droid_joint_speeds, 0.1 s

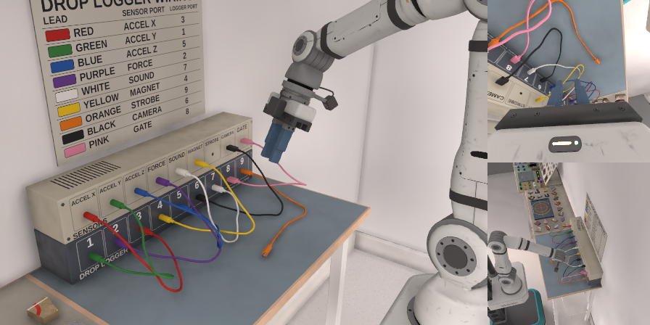R joints 15 -1 119 28 60 -92, 463 -12 980, 19 37 -91, -90 44 0, 23. Torso joints 350. Camera -14 752 1340, 54 -75 -39, -81 -58 0

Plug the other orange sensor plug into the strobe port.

[-0.39, 0.05, 0.17, -0.05, 0.19, -0.89, 0.79, 0.000]
